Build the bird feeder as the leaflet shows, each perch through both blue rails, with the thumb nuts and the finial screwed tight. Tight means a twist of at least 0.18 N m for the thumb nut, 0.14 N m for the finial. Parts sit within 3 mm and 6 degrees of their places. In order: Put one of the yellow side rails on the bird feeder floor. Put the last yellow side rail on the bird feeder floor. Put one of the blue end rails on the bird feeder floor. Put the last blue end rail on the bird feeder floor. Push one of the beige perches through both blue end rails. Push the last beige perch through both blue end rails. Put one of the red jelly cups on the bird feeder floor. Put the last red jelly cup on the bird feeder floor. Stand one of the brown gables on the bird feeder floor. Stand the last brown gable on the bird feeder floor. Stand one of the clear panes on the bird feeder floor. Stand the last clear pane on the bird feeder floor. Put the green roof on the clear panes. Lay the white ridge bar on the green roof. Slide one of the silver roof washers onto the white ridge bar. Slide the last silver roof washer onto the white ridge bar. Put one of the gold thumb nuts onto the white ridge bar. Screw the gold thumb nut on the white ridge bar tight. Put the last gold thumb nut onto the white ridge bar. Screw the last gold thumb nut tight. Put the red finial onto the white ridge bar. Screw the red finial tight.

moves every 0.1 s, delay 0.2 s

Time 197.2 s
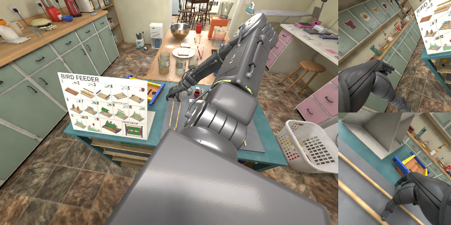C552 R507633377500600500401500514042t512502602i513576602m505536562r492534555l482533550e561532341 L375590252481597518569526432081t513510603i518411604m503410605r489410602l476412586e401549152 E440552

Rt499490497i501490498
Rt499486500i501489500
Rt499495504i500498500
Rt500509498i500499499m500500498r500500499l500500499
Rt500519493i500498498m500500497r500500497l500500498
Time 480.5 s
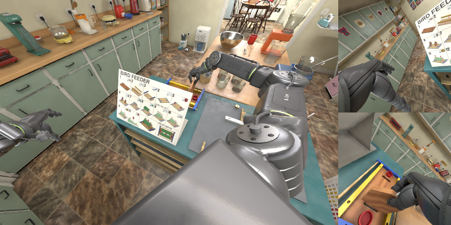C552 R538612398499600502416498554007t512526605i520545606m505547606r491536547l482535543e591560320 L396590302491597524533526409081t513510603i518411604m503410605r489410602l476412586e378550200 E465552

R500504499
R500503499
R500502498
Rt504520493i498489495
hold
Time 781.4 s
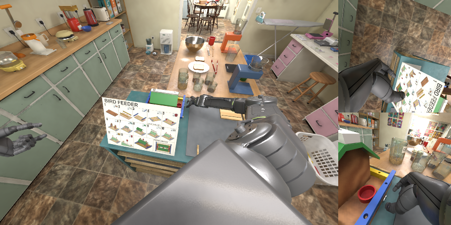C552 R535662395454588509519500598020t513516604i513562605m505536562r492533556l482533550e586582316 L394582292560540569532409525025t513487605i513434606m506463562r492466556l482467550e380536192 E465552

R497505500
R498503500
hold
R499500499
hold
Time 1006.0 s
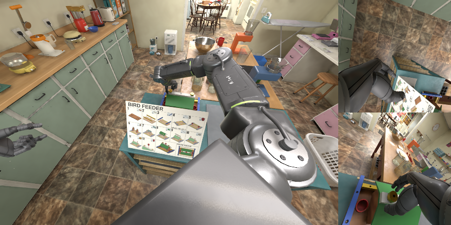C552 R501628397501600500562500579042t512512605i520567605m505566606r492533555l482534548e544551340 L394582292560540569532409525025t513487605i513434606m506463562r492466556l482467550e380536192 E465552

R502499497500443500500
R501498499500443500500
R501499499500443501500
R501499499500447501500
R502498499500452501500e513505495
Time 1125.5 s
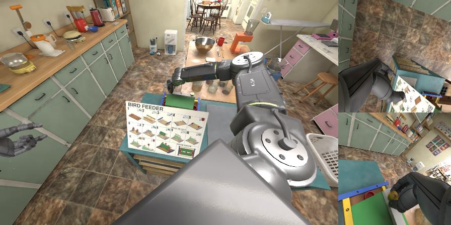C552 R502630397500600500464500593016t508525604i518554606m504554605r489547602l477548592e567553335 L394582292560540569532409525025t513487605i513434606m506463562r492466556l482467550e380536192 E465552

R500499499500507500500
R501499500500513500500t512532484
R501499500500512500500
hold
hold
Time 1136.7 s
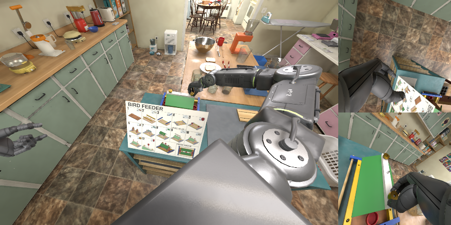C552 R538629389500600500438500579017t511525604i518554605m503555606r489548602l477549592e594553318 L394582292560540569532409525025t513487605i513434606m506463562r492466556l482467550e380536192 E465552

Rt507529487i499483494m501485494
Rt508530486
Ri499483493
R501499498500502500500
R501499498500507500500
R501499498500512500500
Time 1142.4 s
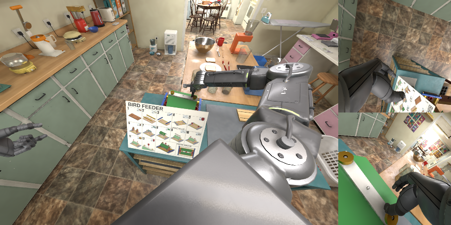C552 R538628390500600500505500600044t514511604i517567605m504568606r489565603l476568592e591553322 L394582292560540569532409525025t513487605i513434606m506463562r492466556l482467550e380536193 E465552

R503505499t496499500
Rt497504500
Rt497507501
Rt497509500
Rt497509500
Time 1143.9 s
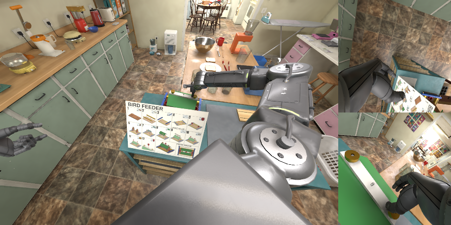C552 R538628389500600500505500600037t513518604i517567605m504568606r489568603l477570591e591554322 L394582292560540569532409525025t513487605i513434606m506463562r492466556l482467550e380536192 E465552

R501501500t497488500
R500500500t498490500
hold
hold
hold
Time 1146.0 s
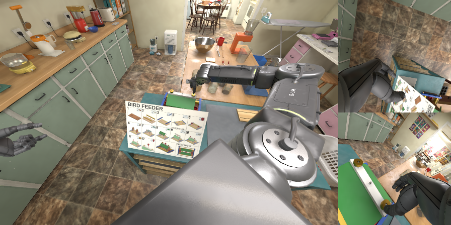C552 R538619390500600500493500600044t512511605i517567605m504568606r489568603l477570591e594552319 L394582292560540569532409525025t513487605i513434606m506463562r492466556l482467550e380536192 E465552

hold
hold
hold
B496496500
B488488500
B479479500
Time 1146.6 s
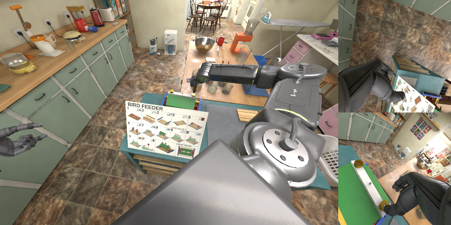C552 R538618390501600500491500600044t512511605i517567605m504568606r489568603l477570591e595552318 L394582292560540569532409525025t513487605i513434606m506463562r492466556l482467550e380536192 E465552

B472472500
B465466500
R504500499500500501500 B460460500
B456456499
B454454499
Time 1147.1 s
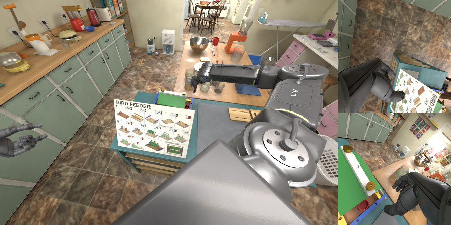C552 R538618389501600500491500600044t512511605i517567605m504568606r489568603l477570591e593552318 L395582292560540569532409525025t513487605i513434606m506463562r492466556l482467550e377535192 E465552

B453454500
B454455500
B457458500
B462462500
B468468500
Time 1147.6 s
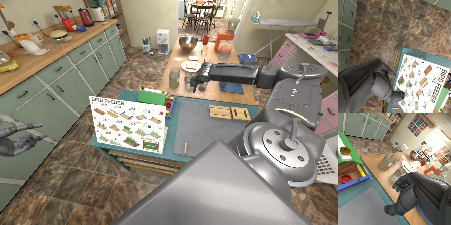C552 R538618390500600500491500600044t512511605i517567605m504568606r489568603l477570591e591552318 L394582292560540569532409525025t513487605i513434606m506463562r492466556l482467550e376536193 E465552

R497500500 B475474500
B482482500
B491491500
hold
hold
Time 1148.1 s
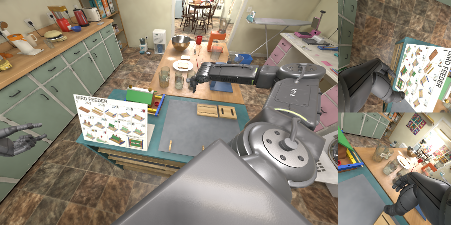C552 R537618390500600500491500600044t512511605i517567605m504568606r489568603l477570591e592552318 L393582292560540569532409525025t513487605i513434606m506463562r492466556l482467550e377536192 E465552

hold
hold
hold
hold
hold
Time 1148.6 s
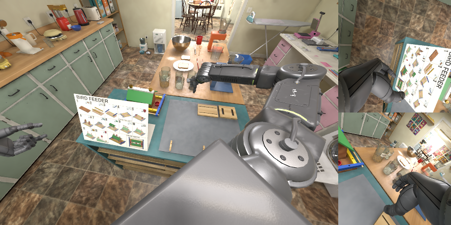C552 R538618390500600500491500600044t512511605i517567605m504568606r489568603l477570591e595552318 L394582292560540569532409525025t513487605i513434606m506463562r492466556l482467550e380535192 E465552

hold
hold
hold
hold
Re500506499 Le499500501
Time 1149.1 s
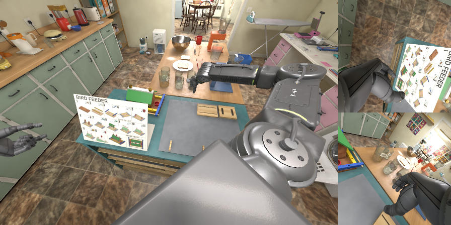C552 R538618390500600500491500600044t512511605i517567605m504568606r489568603l477570591e595552318 L394582292560540569532409525025t513487605i513434606m506463562r492466556l482467550e380536192 E465552

hold
Re500508498
hold
Re500508499 Le499502501
hold
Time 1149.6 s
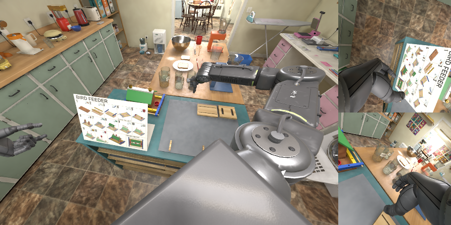C552 R538618390500600500491500600044t512511605i517567605m504568606r489568603l477570591e595553318 L394582292560540569532409525025t513487605i513434606m506463562r492466556l482467550e380535192 E465552

Re500509499 Le499500501
hold
Re500511498 Le500499501
hold
Re500514497
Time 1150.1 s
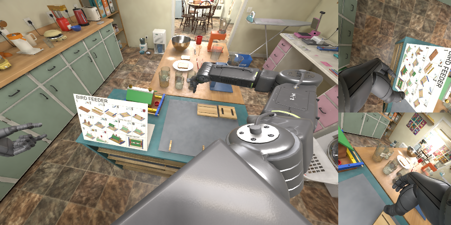C552 R538618390500600500491500600044t512511605i517567605m504568606r489568603l477570591e595556317 L394582292560540569532409525025t513487605i513434606m506463562r492466556l482467550e380536192 E465552

hold
Re500511498
hold
hold
hold
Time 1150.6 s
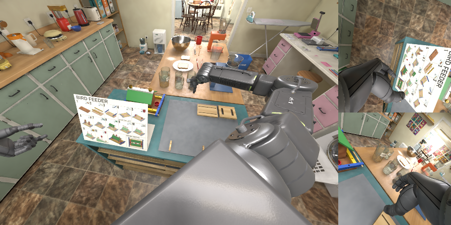C552 R538618390500600500491500600044t512511605i517567605m504568606r489568603l477570591e595561316 L394582292560540569532409525025t513487605i513434606m506463562r492466556l482467550e380536192 E465552

hold
R501500497t500498500i500502501m500502500r500502500l500502500
R503502495
R506504491i500502500
R509506487
R511507482500499500500
R513509478
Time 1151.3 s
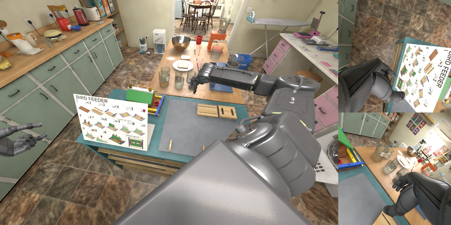C552 R539619389500600500491500600048t512509605i517569606m504569606r489570603l477571591e596560315 L394582292560540569532409525025t513487605i513434606m506463562r492466556l482467550e380536192 E465552

R516512475
R519514473500499500500
R520516469
R520516466499498500500
R521516462
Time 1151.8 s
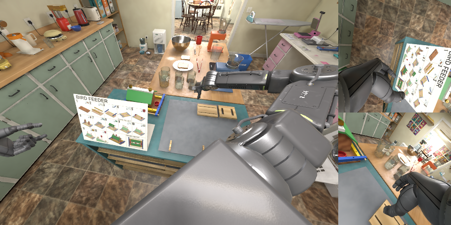C552 R545623380500600500490500599048t512509605i517570605m504570606r489570603l477572591e600548312 L394582292560540569532409525025t513487605i513434606m506463562r492466556l482467550e380536192 E465552

R522516460
R524516458500499500500
R526516457500498500500
R526515455
R526513453499498500500
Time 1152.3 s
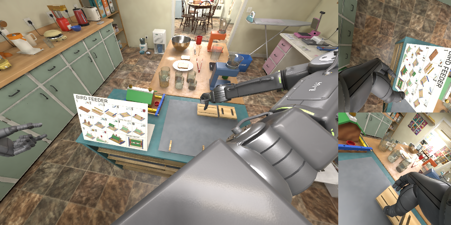C552 R554631364500600500488500599048t512509605i517570605m504570606r489570603l477572591e602536307 L394582292560540569532409525025t513487605i513434606m506463562r492466556l482467550e380536192 E465552

R525511451
R524510450
R523511452500499500500
R524511454500498500500
R524511455499498500500
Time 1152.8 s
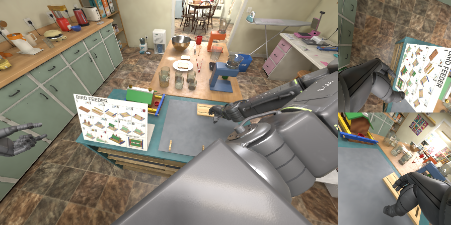C552 R565637344500600500486500599048t512509605i517570605m504570606r489570603l477572591e605530300 L394582292560540569532409525025t513487605i513434606m506463562r492466556l482467550e380536192 E465552

R524511456499498500500
R521512457e503501494
R519513459
R516513462499498500500
R514513466
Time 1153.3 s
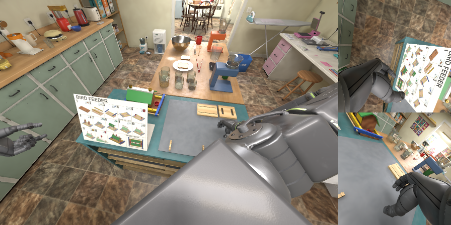C552 R576642324500600501483499599048t512509605i517570605m504570606r489570603l477572591e608529295 L394582292560540569532409525025t513487605i513434606m506463562r492466556l482467550e379536193 E465552

R512513469
R511512473500499499500
R510510477
R509509481
R507506486
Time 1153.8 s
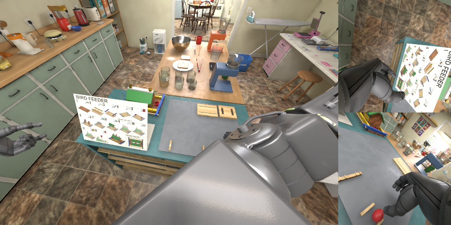C552 R582648310500600500481500598048t512509605i517570605m504570606r489570603l477572591e608534296 L394582293560540569532409525025t513487605i513434606m506463562r492466556l482467550e379536193 E465552

R505504491
R503501495
hold
hold
hold
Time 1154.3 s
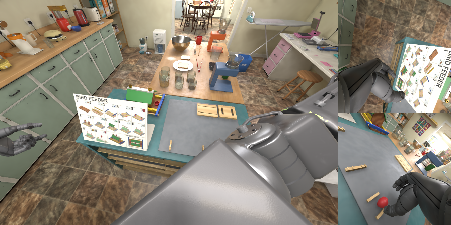C552 R585650304501600500481500598048t512509605i517570605m504570606r489570603l477572591e608537297 L394582293560540569532409525025t513487605i513434606m506463562r492466556l482467550e379536193 E465552

hold
R501501498
R501503498
R501506497
R500509496500499500500
R500511496
R500512496
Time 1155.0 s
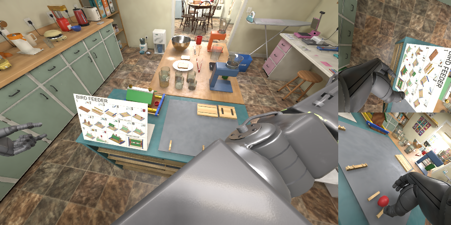C552 R585651304501600500481500598048t512509605i517570605m504570606r489570603l477572591e608538298 L394582293560540569532409525025t513487605i513434606m506463562r492466556l482467550e379536193 E465552

R500513497
R500514498500499500500
R500514498
R500512498
R501509498
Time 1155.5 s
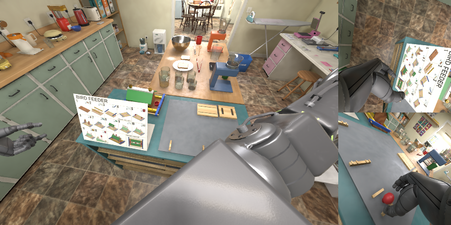C552 R585657303500600500480500598048t512509605i517570605m504570606r489570603l477572591e607545301 L394582293560540569532409525025t513487605i513434606m506463562r492466556l482467550e379536193 E465552

R500506499
R500503499
hold
hold
hold
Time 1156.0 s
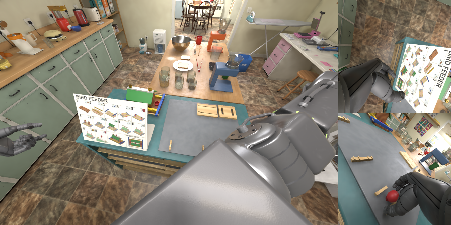C552 R585661303501600500479500598048t512509605i517570605m504570606r489570603l477572591e606549303 L394582293560540569532409525025t513487605i513434606m506463562r492466556l482467550e379536193 E465552

hold
R501500500t500505500i500495500m500495500r500495500l500495500
Rl500494500
Rt500505500i500495500m500494500r500495500l500494500
Rt500504500i500496500r500496500
Rt500504499i500498500m500498499
Rt500501500i500498500m500499500
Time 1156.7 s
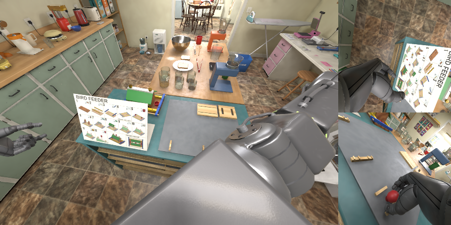C552 R585661303501600500479500598038t512514605i517565605m504564606r489565603l477565591e606549303 L394582293560540569532409525025t513487605i513434606m506463562r492466556l482467550e379536193 E465552

Rt500502500m500499500
Ri500498500m500497500r500496500l500496500
Rt500505500i500495500m500495500r500494500l500494500
Rt500505500m500495500r500494500l500494500
Rt500505500i500495500m500495500r500494500l500495500
Rt500504500i500495500m500495500r500494500l500495500
Rt500499500i500495500m500499500r500494500l500495500
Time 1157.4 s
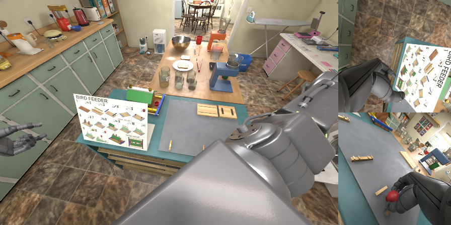C552 R585661303501600500479500598027t513519605i517559605m504559605r489558603l477560591e606549303 L394582293560540569532409525025t513487605i513434606m506463562r492466556l482467550e379536193 E465552

Rt500503499i500499499m500499499r500497499
Rt501509498i500498499m500498499
Rt501514497i500497499m500497499
Rt501510498i500497499
Rt500508498i500495499m500496499l500499500
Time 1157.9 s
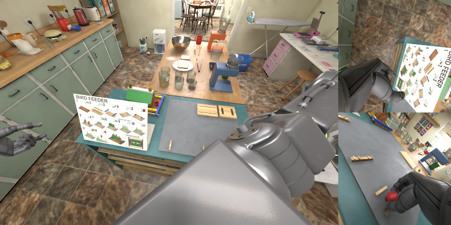C552 R585661303501600500479500598024t513520605i518557605m504557605r489551602l476554591e606549303 L394582293560540569532409525025t513487605i513434606m506463562r492466556l482467550e380536193 E465552

hold
hold
R500498499t500509498m500495498
R500496499t501510498
R501493500
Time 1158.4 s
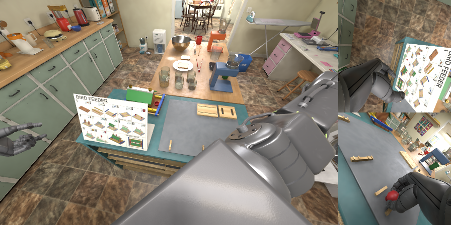C552 R585661303501600500479500598022t513522604i518557605m503557606r489551602l476553591e606549303 L394582293560540569532409525025t513487605i513434606m506463562r492466556l482467550e380536193 E465552

R501490500e500489499
R501486501t500510498i500495499
R500482502
R498481504
R495481507500501501500
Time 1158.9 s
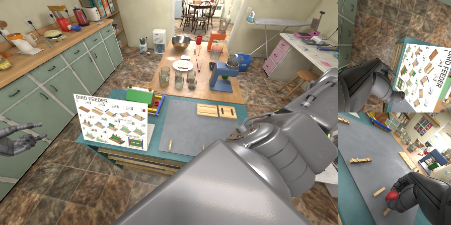C552 R585658303501600500479500598022t513522604i518557605m503557605r489551602l476552591e607546302 L394582293560540569532409525025t513487605i513434606m506463562r492466556l482467550e379536193 E465552

R492484513500502501500
R490487519500503500500
R488489526501503500500
R485491531501503500500
R484492535501503500500
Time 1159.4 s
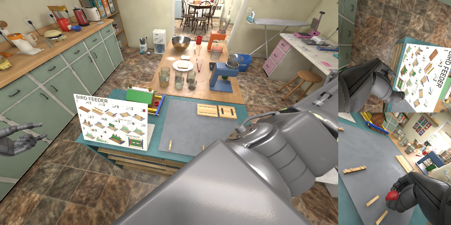C552 R583651308500600499481501598022t513522605i518556605m503557605r489551602l476552591e607537299 L394582293560540569532409525025t513487605i513434606m506463562r492466556l482467550e379536193 E465552

R483494537500504501500
R483494538500504501500
R483493539501504500500
R483493542501504500500
R483492544501504500500
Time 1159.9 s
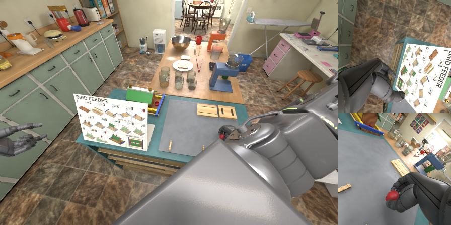C552 R575648323500600499486501599022t513522605i518556605m503557605r489551602l476552591e607535299 L394582293560540569532409525025t513487605i513434606m506463562r492466556l482467550e380536193 E465552

R485492545501504500500
R486490545500504500500t500512496i499493498
R487489545500504500500t501514496m501494498
R485488545501503500500i499492498
R484488543501502500500
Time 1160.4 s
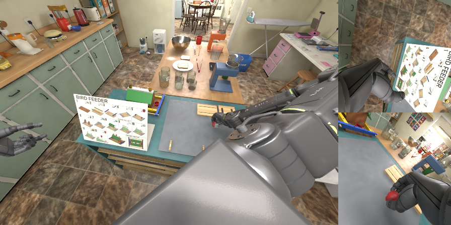C552 R568645343500600500492500600022t513522604i518556605m503557605r489551602l476552591e606537302 L394582292560540569532409525025t513487605i513434606m506463562r492466556l482467550e380536192 E465552

R483488542
R480487540
R477485539501499500500
R476483537501497500500
R476482535501496500500t500509498i499495499m500495499
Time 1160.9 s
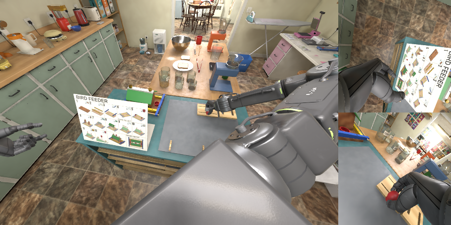C552 R561640363500600500495501600021t513523604i518556605m504557605r489551602l476552591e604542306 L394582292560540569532409525025t513487605i513434606m506463562r492466556l482467550e380536192 E465552

R475480532500495500500
R474478530500495501500
R474477526501495501500
R474477522501495500500
R476477518501494500500
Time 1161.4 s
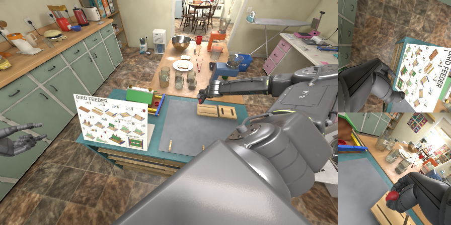C552 R550632378500600499490501599022t513522604i517556605m503557606r489551602l476552591e601550311 L394582292560540569532409525025t513487605i513434606m506463562r492466556l482467550e380536192 E465552

R477477516501493500500
R479478513501493500500
R480479510500493500500
R482480508500493500500
R484480507500492500500
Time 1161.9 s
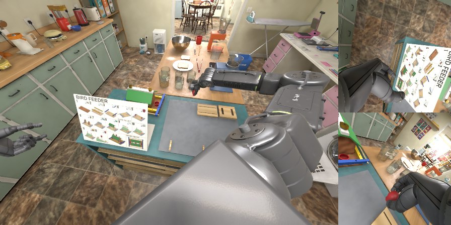C552 R539622387500600500480500598022t513522604i517556605m503557606r489551602l476552591e597556315 L394582292560540569532409525025t513487605i513434606m506463562r492466556l482467550e380536192 E465552

R487482505501493500500
R489482504501494500500
R491485502500495501500
R492487502500495501500
R494490501
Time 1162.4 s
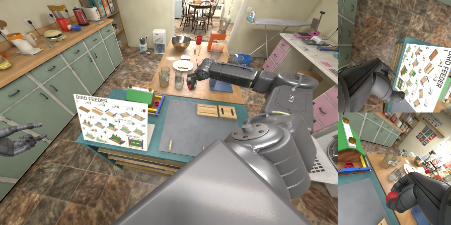C552 R532614391501600500470500595022t513522604i517556605m503557606r489551602l476552591e595559317 L394582292560540569532409525025t513487605i513434606m506463562r492466556l482467550e380536192 E465552

R496493500500498500500
R498496499
hold
R500499499
hold
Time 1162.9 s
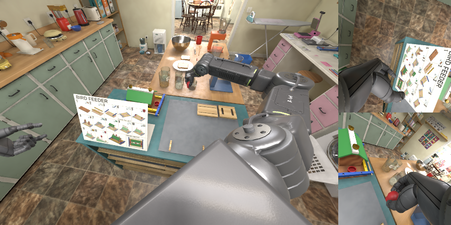C552 R529610391500600500465500594022t513522604i517556605m503557606r489551602l476552591e593560318 L394582292560540569532409525025t513487605i513434606m506463562r492466556l482467550e380536192 E465552

hold
B502502500
B509508500
B518517500
B528526501
B535533501
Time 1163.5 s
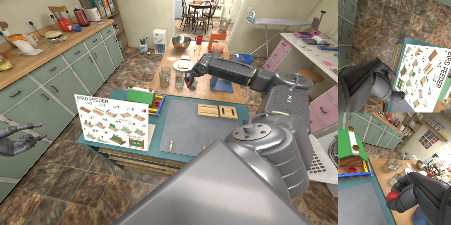C552 R529610392500600500465500594022t513522604i517556605m503557606r489551602l476552591e592560319 L393581292560540569533409525025t513487605i513434606m506463562r492466556l482467550e379536192 E465552

B541538501
B545542501
B547544501
B546543501
B543539501
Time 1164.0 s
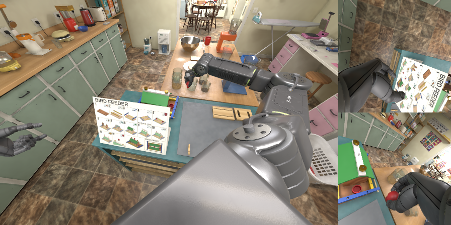C552 R529610392500600500465500594022t513522604i517556605m503557606r489551602l476552591e597560318 L394582292560540569532409525025t513487605i513434606m506463562r492466556l482467550e383536192 E465552

B538535501
B531529500
B523521500
B513512500
hold
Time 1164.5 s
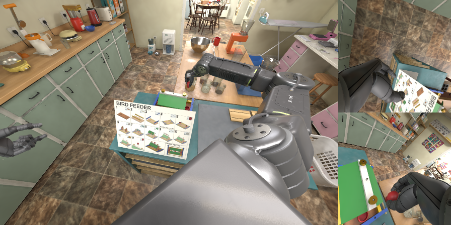C552 R530610391501600500465500594022t513522604i517556605m503557606r489551602l476552591e597559317 L395582292560540569532409525025t513487605i513434606m506463562r492466556l482467550e383536191 E465552

hold
hold
hold
hold
hold
